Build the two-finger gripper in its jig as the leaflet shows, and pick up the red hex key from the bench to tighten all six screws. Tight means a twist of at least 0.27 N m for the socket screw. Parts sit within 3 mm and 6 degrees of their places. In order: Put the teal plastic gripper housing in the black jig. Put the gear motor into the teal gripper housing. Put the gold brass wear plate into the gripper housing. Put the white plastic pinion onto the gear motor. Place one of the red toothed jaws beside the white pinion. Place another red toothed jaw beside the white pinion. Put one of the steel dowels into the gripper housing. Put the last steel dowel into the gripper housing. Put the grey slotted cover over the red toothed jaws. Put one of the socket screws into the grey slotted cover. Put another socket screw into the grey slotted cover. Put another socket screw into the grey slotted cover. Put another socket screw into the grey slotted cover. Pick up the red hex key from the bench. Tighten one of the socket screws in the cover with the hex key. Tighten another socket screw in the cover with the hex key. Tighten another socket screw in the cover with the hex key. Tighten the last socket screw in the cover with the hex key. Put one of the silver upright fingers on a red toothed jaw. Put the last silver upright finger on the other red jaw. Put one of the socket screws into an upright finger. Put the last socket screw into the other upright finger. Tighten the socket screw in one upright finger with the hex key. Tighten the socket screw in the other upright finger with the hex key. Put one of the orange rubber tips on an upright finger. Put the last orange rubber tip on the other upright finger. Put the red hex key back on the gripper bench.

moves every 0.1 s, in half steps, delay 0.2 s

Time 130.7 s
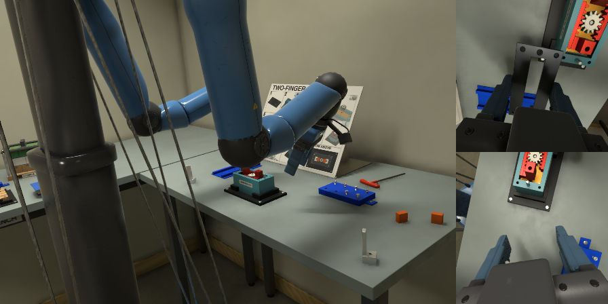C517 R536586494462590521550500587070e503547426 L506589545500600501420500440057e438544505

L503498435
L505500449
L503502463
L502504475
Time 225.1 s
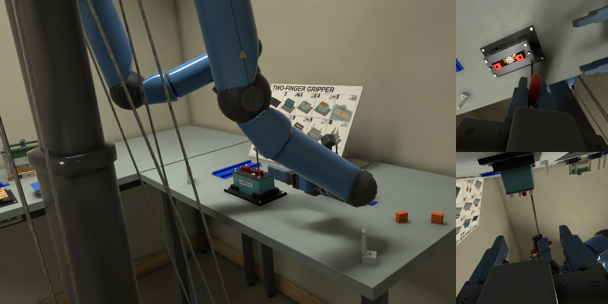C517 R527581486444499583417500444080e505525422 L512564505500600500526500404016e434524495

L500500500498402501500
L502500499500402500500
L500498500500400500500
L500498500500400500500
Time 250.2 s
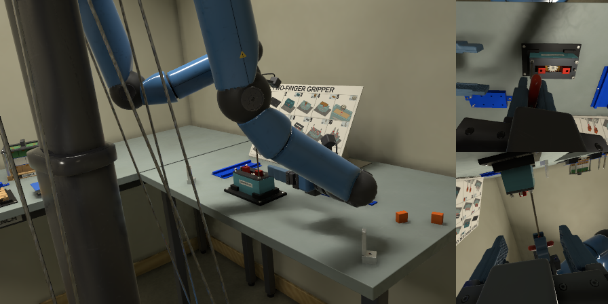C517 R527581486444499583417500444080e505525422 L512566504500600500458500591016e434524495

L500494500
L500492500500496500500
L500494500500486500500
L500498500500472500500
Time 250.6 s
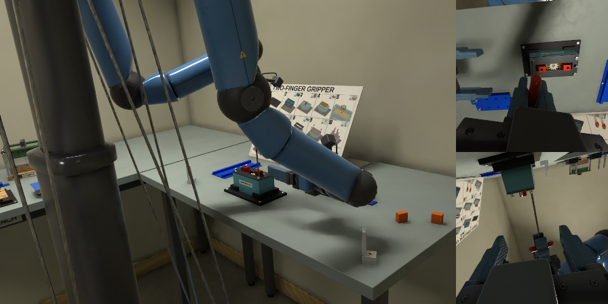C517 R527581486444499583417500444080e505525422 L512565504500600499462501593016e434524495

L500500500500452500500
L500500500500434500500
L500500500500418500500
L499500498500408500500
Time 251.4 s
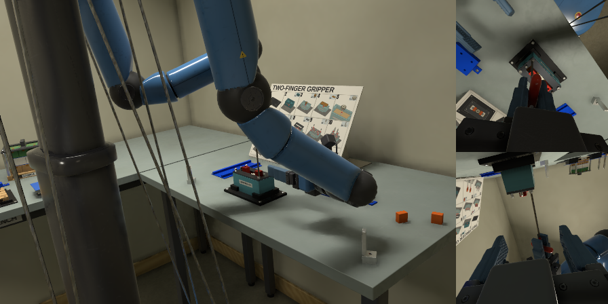C517 R527581486444499583417500444080e505525422 L512565504501600500402501519016e434524495

L500500500498402501500
L500500500498402501500
L500498500500402500500
L500498500500402500500
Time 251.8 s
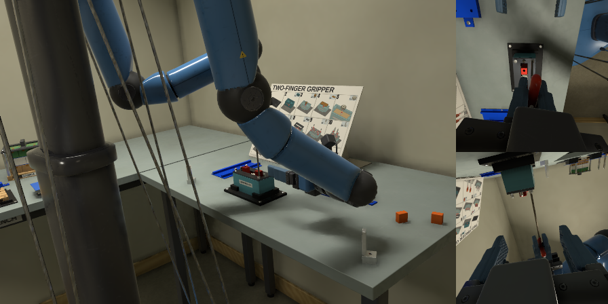C517 R527581486444499583417500444080e505525422 L512565504500600500415500447016e434524495

L500500500500402500500
L500500500500402500500
L500500500498402501500
L499500498498402501500
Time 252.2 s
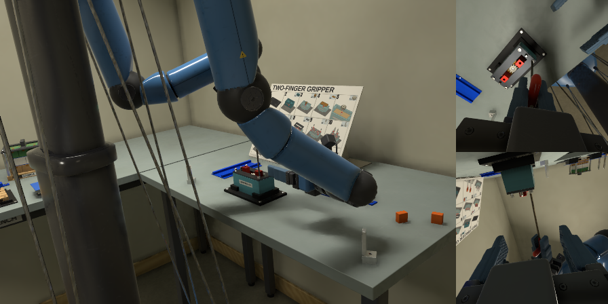C517 R527581486444499583417500444080e505525422 L512565505500600500475500403016e434524495

L499500498500402500500
L500498500500402500500
L500498500500402500500
L500500500500402500500
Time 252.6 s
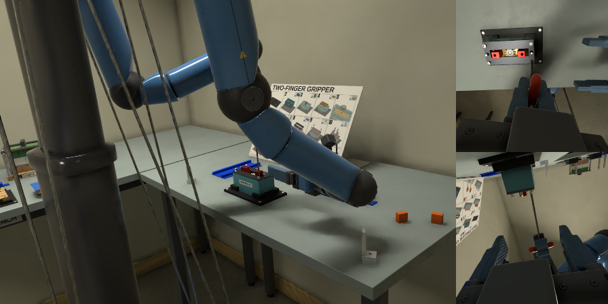C517 R527581486444499583417500444080e505525422 L512565504500600500548500412016e434524495

L500500500500402500500
L500500500500402500500
L500498500500402500500
L500498500499402498500
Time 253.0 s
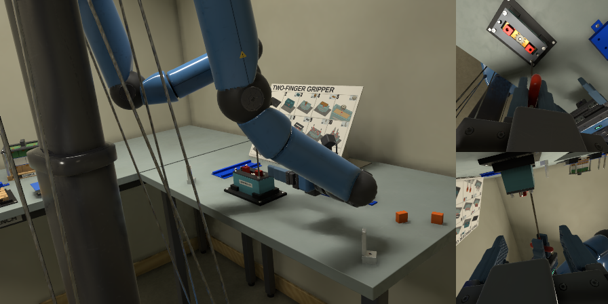C517 R527581486444499583417500444080e505525422 L512565504500600500595500469016e434524495

L500498500499402498500
L499500498500402500500
L500500500500412500500
L500500500500426500500
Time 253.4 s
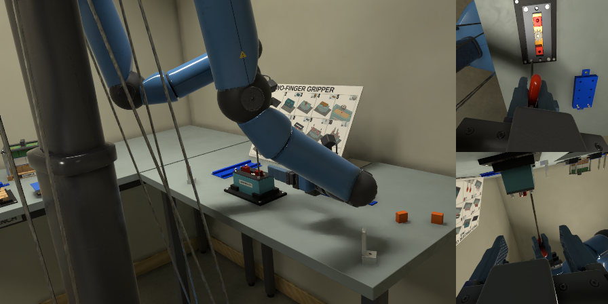C517 R527581486444499583417500444080e505525422 L512565504501600500590500543016e434524495

L500498500498446501500
L500498500500464500500
L500500500500480500500
hold
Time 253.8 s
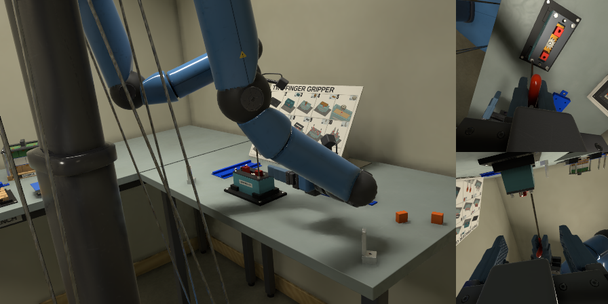C517 R527581486444499583417500444080e505525422 L512565504500600499558500581016e434524495

hold
L497498500
hold
L497500500
hold
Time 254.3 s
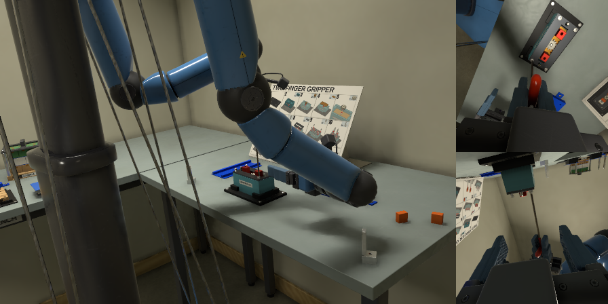C517 R527581486444499583417500444080e505525422 L512565504500600499553500585016e434524495

hold
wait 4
L503500500
hold
L501502502
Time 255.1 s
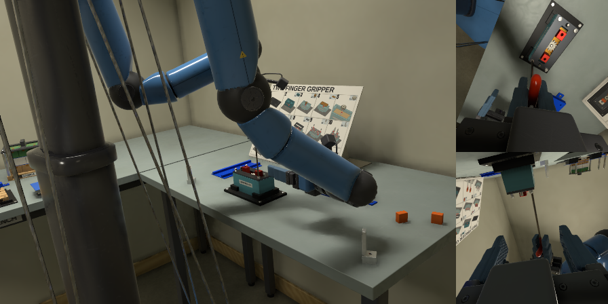C517 R527581486444499583417500444080e505525422 L511565504500600499554500584016e434524495

L500506500
L500506500
L499508498
L499508498500510500500
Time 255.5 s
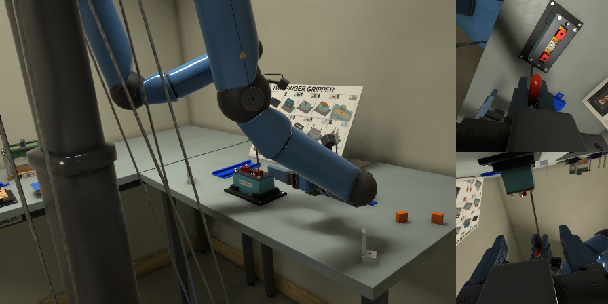C517 R527581486444499583417500444080e505525422 L512565504500600500554500584016e434524495

L500508500500520500500
L500508500498522501500
L498508501500520500500
L498508501500512500500
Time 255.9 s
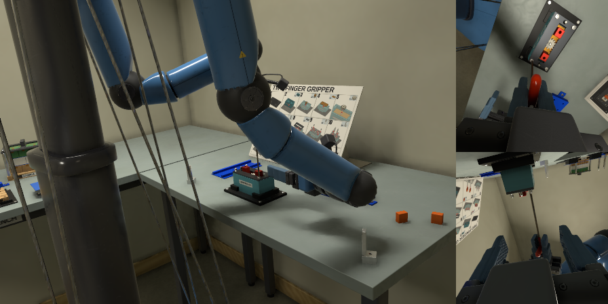C517 R527581486444499583417500444080e505525422 L512565504500600500561500579016e435523495

hold
L500508500500502500500
hold
hold
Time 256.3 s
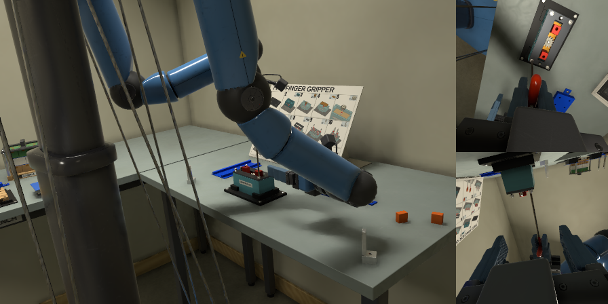C517 R527581485444499583417500444080e505525422 L512565504500600500567500574016e435523495

L498506501500490500500
L497502500500480500500
L497500500500478500500
L497498500500478500500
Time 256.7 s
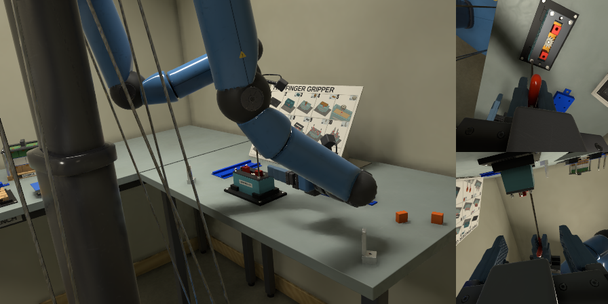C517 R527581486444499583417500444080e505525422 L512565504500600500564500577016e434524495

hold
L500498500500496500500
L500500500
L500502500
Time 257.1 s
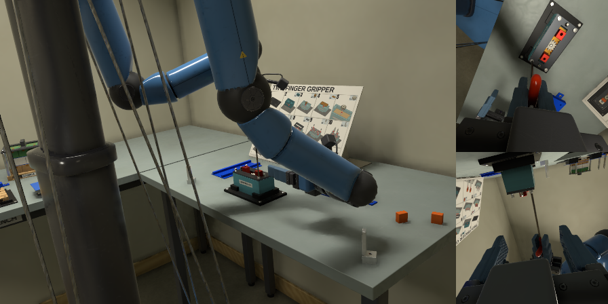C517 R527581486444499583417500444080e505525422 L512565504500600500554500584016e434524495

L500504500
L500504500
hold
L500506500500502500500
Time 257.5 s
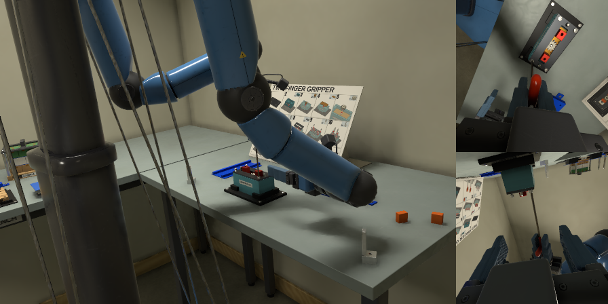C517 R527581486444499583417500444080e505525422 L512565504500600500553500585016e434524495

L500506500500510500500
L500506500500518500500
L500506500500522500500
L500506500500522500500
L498506501500514500500
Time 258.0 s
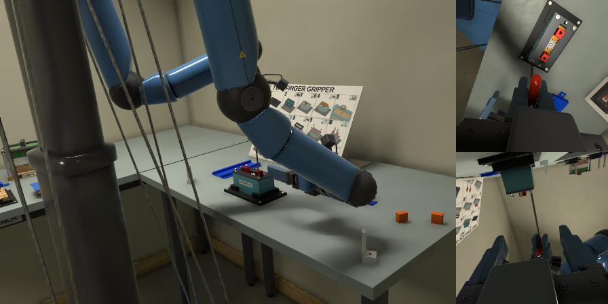C517 R527581486444499583417500444080e505525422 L512565504500600500559500581016e434524495

hold
hold
hold
L500502500500512500500
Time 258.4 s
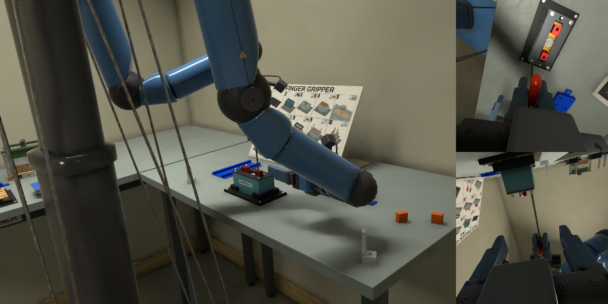C517 R527581486444499583417500444080e505525422 L512566504500600500567500574016e434524495

L500502500500528500500
L500502500500548500500
L500502500500564500500
L500502500500578500500
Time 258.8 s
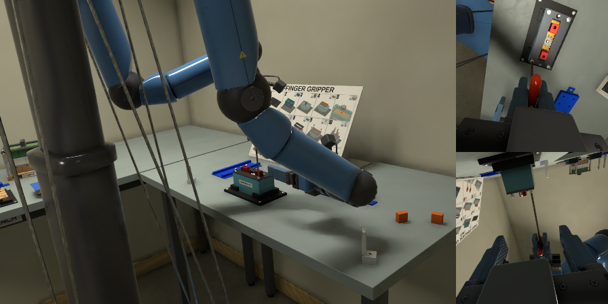C517 R527581486444499583417500444080e505525422 L512566504500600500575500567016e434524495

L500502500500590500500
L500502500500596500500
L500502500500596500500
L500502500500596500500
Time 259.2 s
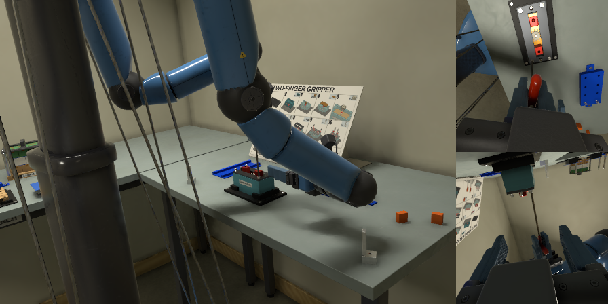C517 R527581486444499583417500444080e505525422 L512566504500600499600500506016e434524495

L500502500502596499500
L500502500502596499500
L500500500500596500500
L500502500500596500500
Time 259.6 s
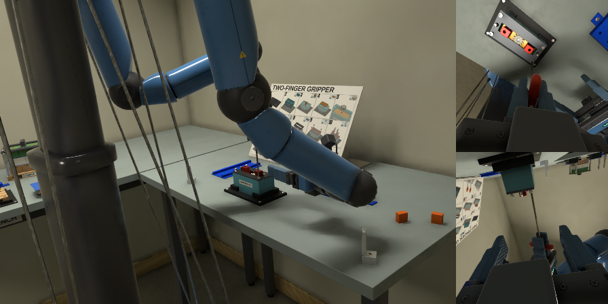C517 R527581486444499583417500444080e505525422 L511566504500600500578499438016e434524495

L500502500500594500500
L500502500502594499500
L500500500502596499500
L500500500500596500500
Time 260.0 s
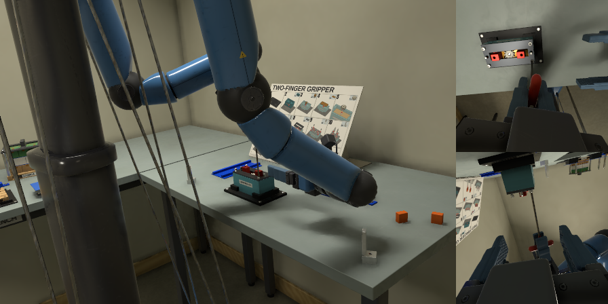C517 R527581486444499583417500444080e505525422 L512566504500600500526500403016e434524495

L500500500500594500500
L500500500500594500500
L500500500500596500500
L500500500502594499500
